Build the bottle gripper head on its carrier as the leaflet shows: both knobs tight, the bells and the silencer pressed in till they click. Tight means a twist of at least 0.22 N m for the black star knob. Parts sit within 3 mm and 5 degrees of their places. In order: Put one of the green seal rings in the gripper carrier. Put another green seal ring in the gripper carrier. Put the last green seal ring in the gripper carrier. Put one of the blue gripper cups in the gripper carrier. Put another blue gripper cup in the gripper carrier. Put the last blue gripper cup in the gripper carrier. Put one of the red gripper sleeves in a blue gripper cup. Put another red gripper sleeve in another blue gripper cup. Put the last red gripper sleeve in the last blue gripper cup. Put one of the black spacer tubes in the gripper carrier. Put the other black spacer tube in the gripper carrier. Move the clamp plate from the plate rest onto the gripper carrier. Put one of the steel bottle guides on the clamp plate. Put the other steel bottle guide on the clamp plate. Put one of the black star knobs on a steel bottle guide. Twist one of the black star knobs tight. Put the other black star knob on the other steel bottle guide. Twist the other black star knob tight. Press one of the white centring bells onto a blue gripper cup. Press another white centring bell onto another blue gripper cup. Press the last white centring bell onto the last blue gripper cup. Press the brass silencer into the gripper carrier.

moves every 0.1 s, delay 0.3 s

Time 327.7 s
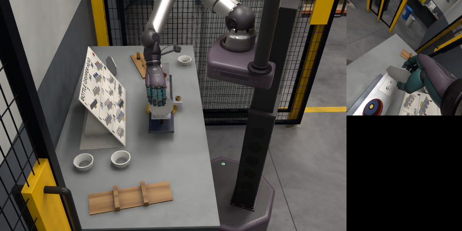C540 R489710522502600500518499402042t515519624i521575625m504575625r487576621l473578609e507615620

hold
hold
hold
R501492500
R501484500
R501472501
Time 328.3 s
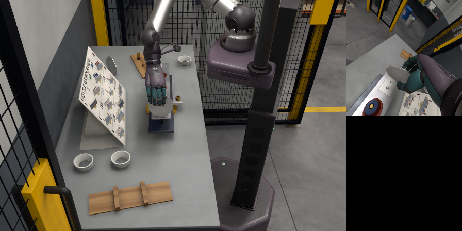C540 R489710522502600500518499402042t515519624i521575625m504575625r487576621l473578609e507615621

R501464503
R500459507500501501500
R500459513500503501500
R499470525500506501500
R498483537500509501500
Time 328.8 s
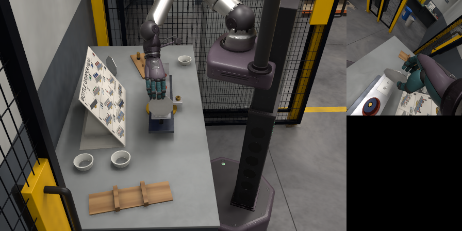C540 R488700523502600500518499402042t515519624i521575625m504575625r487576621l473578609e510611622

R497495549500512502500
R496500555500513502500
R496502559501514502500
R495503559501514502500e551505525
R496504559501514502500
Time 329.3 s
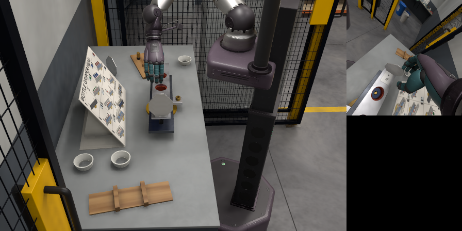C540 R487691536499600499506499400042t515519624i521575625m504575625r487576621l473578609e525604630

R496505558501514502500
R496505557501514503500
R495505556501514503500
R495504556500514503500
R494503557501514502500
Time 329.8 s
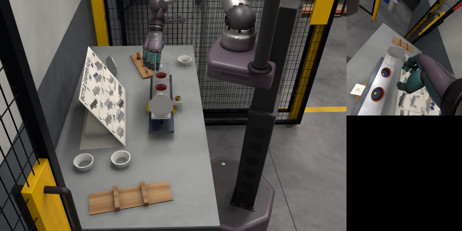C540 R484693561496600500485500401042t515519624i521575625m504575625r487576621l473578609e547606640

R491504557501513502500
R488505556501512502500
R486508553501511502500
R484511551502510503500
R483512550502510503500
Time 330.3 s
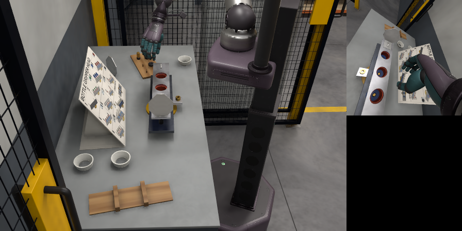C540 R481695586493600502466500406042t515519624i521575625m504575625r487576621l473578609e564609644

R481512550502509503500e502517506
R479511551502509502500
R477511551502509502500
R477511551503509502500
R478512551503510503500
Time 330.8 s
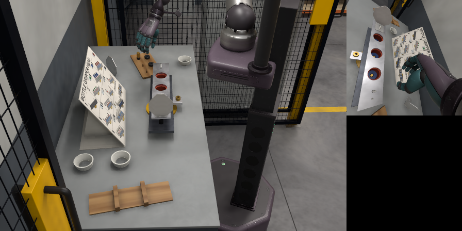C540 R473699608490599505452499412042t515519624i521575625m504575625r487576621l473578609e569615646

R480513552503510503500
R480513552502510503500e492522506
R480513551502509503500
R478512548502509503500
R475513541502508502500
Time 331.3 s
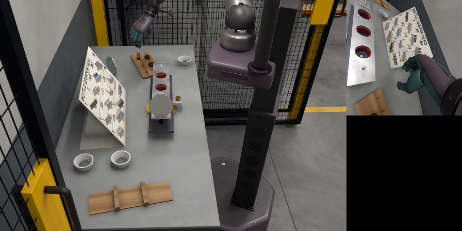C540 R463705631487599509441500420042t515519624i521575625m504575625r487576621l473578609e566622649

R470515532502507502500
R464518520502506502500
R457520511503505502500
R453521505503504502500
R450520502503504502500
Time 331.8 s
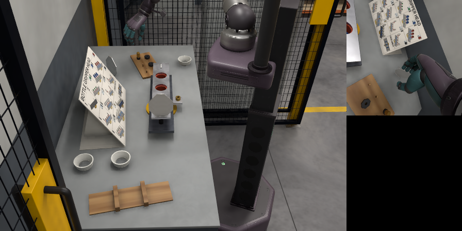C540 R452711649486598513431499427042t515519624i521575625m504575625r487576621l473578609e559631650

R449519502502504502500
R451520502502504502500e454528487
R459524502502503502500
R470527500
R482527499
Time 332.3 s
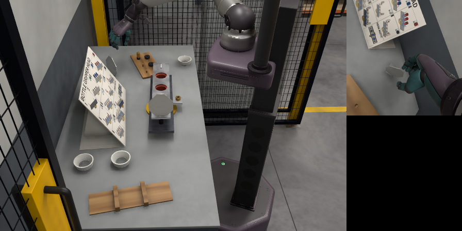C540 R431720652485597516427500432042t515519624i521575625m504575625r487576621l473578609e540639648

R490523497501501501500
R496515498
hold
hold
hold
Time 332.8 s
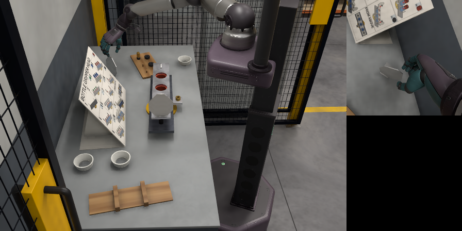C540 R420731652484597518425500433042t515519624i521575625m504575625r487576621l473578609e528650643

hold
hold
hold
R501499498
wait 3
R498500498t500504500i500496500m500496500r500496500l500495500
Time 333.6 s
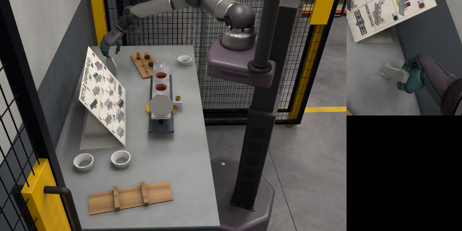C540 R420732652483597519425500434042t515519624i521575625m504575625r487576621l473578609e527651642

R495501496500499500500t500506500i500497500m500498500
R492504494t499503500i500497500m500497500
R491508492501498500500t500507499i500497499m500498499
R493513495t500499500i501500500m500499500r500499500
R497516497t500506499i500497500m500498500
R499518499t500497501i500500501m500500501
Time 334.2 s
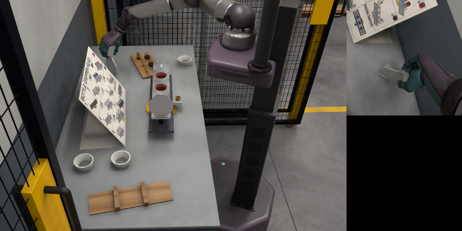C540 R418733651483597518426500433034t515523624i521572625m504572625r487572621l473573609e526652641

R501517499
R501514500i500501500
R501511499
hold
hold
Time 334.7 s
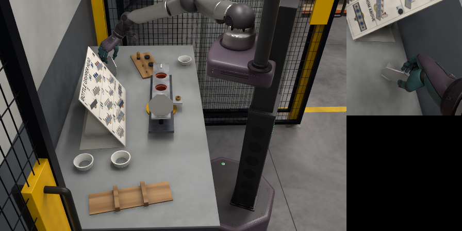C540 R416740650483597519426500432032t515524625i521570626m504571626r487571621l473573609e522656639

R501500500
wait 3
R502499499
hold
hold
R502499500
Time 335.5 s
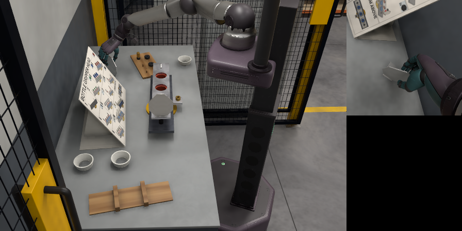C540 R416742650483597519426500432033t515523625i521571625m504571626r487571621l473573609e522659638

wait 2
R501499499
hold
Rt500506500i500495500m500494500r500495500l500495500
hold
Rt500506499i500495500m500494499r500495500l500495500
Rt500505500i500495500m500494500r500495500l500495500
Rt500504500i500495500m500494500r500495500l500495500
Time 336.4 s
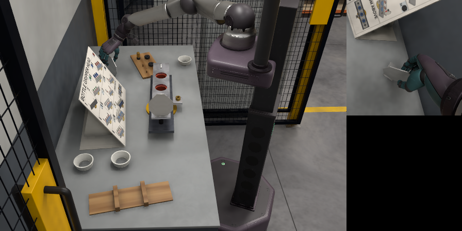C540 R417742650483597519426500432031t515524625i521570625m504570626r487570621l473572609e522658639

Ri500495500m500495500r500495500l500496500
Rt500504500i500495500m500494500r500495500l500496500
Rt500505500i500495500m500494500r500495500l500496500
Ri500495500m500494500r500495500l500496500
Rt499505500i500495500m500494500r500495500l500496500
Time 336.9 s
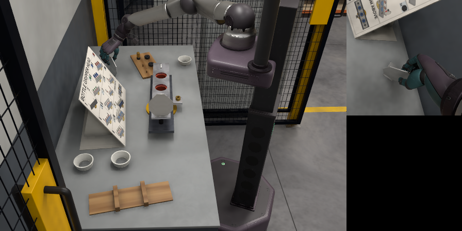C540 R417742650483597519426500432014t515532625i521561625m504560626r487562621l473564609e522658639

Rt499505500i500495500r500495500l500496500
Rt500503500i500495500m500499499r500495500l500496500
Rt501513495i500494497m500495497r500494500l500492500
Rt503526487i499488493m501492495r501496499
Rt505536480i498483490m501489494r501494497
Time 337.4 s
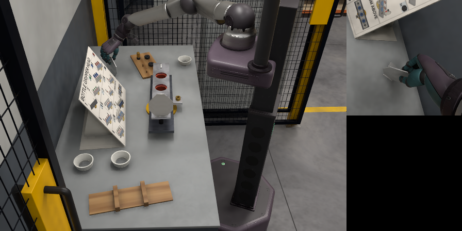C540 R417742650483597519426500432001t515538625i521554626m504553627r487554622l473558609e522658639

Rt504533482
Ri497480491l500499500
Rr501497499
Ri495480490
hold
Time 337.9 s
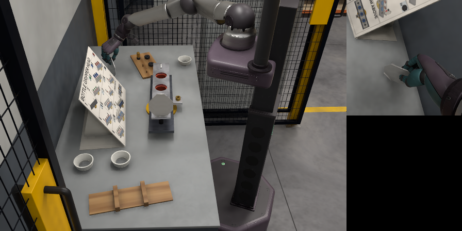C540 R417742650483597519426500432000t517541624i524554625m505551625r488549621l473550609e522658639

hold
R501494499
R502489499
R503481499
R504475500
R507468500500499501500
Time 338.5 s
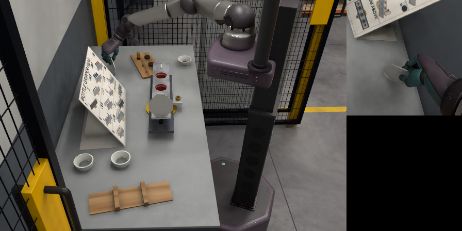C540 R417742650483597519426500432000t517541624i523554625m505551625r488549621l473549609e523658639

R512463500500497500500
R519463499500494500500
R525464499500491500500
R529467497499489500500e527485512
R530468497499488500500
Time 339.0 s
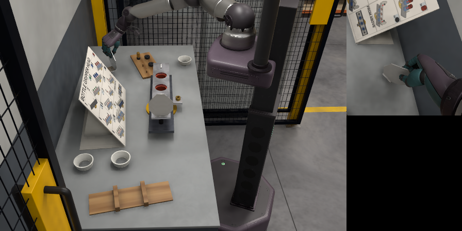C540 R419731650482597519428500431000t517541624i523554625m505551625r488549621l473549609e526651642

R530468497499488500500t501531483i496479489r500496498
R530467499500488500500
R531469499500488500500
R532470498500487500500
R533473496500486500500
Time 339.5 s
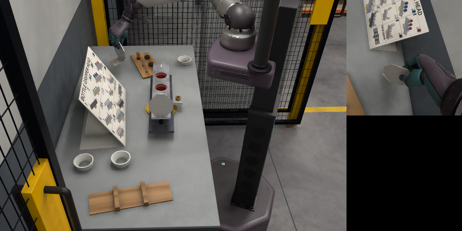C540 R431717649479597516440500420000t517541624i523554625m505551625r488549621l473549609e538642647

R534474494500485500500
R535478491500484500500
R536480489500483500500e523494504
R537484486500482499500
R538486484500481500500
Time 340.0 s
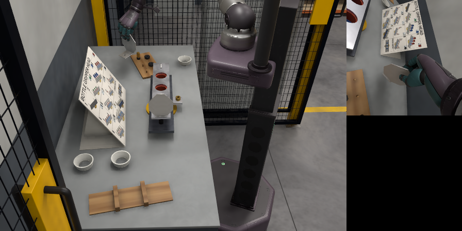C540 R445706648476596512457500410000t517541624i522554625m505551625r487549621l473549609e549636650

R540489483500480500500
R541489482500480500500i497478489m500491496r501495498
R541488482500479500500
R540487481500479500500e520496500
R538488481500480500500
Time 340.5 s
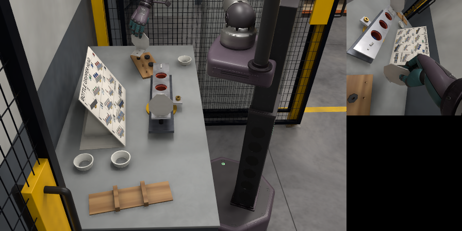C540 R461700642474596505483501402000t517541623i522554625m505551625r487549621l473549609e559633651

R536491481500481500500
R533497479500484499500t501530484m501491495
R529502476500489499500
R522508476499494500500
R516511479
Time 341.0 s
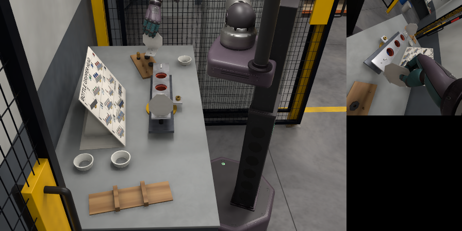C540 R477696635473596498512501401000t517541623i520554626m504551625r487547621l473549609e569630651

R510513486499499500500
R505512493
R502508497
Rt500530484
hold
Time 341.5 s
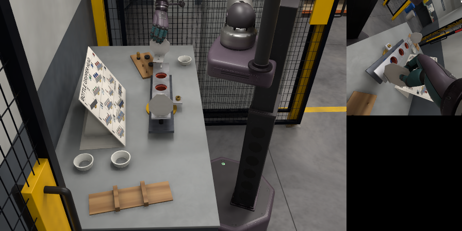C540 R485700627473596495520501402000t517541623i520554626m504551625r487547621l473549609e575630651

hold
R501499499500498500500
R501500500498497499500
R501500501497494499500
R501500501496493499500
R501500501496492499500
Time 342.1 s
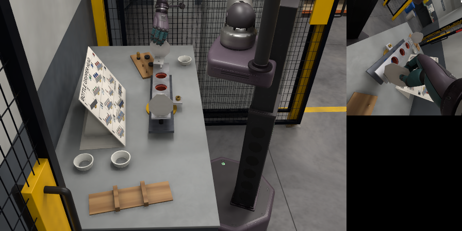C540 R485702627473596495520500402000t516541623i520554626m504551625r487547621l473549609e575631651

R502500501496493499500t499530484i499477488
R502500500497494499500
R502500500498495499500
Re496508501
R501499499499499500500
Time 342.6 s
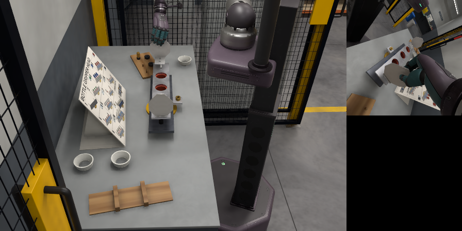C540 R485702627476596487530495405000t516541623i520554626m504551625r487547621l473549609e571634651

hold
hold
hold
R500498499
hold
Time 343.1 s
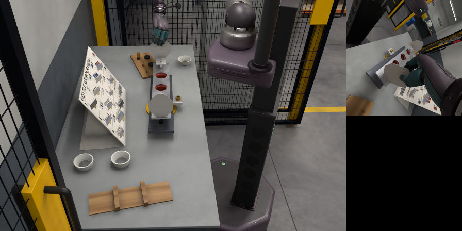C540 R485703627477596484534492406000t516541623i521554626m504551625r487547621l473549609e570637652

R500499499
R500500499t498530484
R500501499
R499501499
hold
R500501499
R501501499
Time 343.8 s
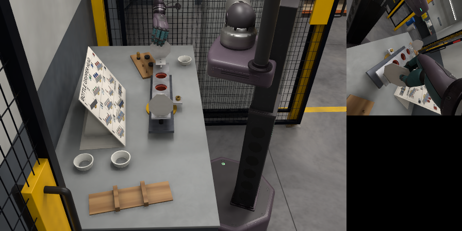C540 R485703627477596484533492406000t516541623i521554626m504551625r487547621l473549609e570637652

R501501499
R500501499
R500501499
R501498499
R501497499
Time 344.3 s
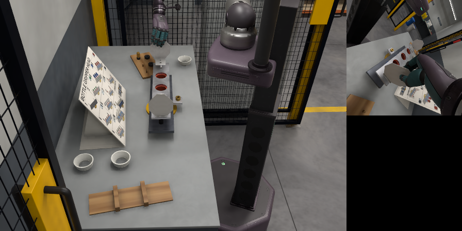C540 R485704627477596484533492406000t516541623i521554626m504551625r487547621l473549609e569637652

hold
Rt497529485i498477488
hold
hold
hold
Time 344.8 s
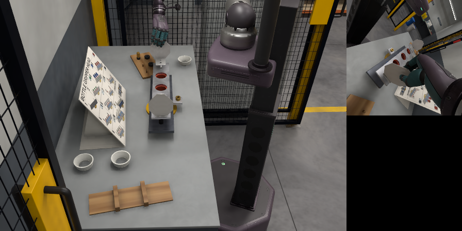C540 R485704627477596484533492406000t516541623i521554626m504551625r487547621l473549609e569637652

R502498499500501500500
R503498498500502500500
hold
R503499498
R502500499
R502501499
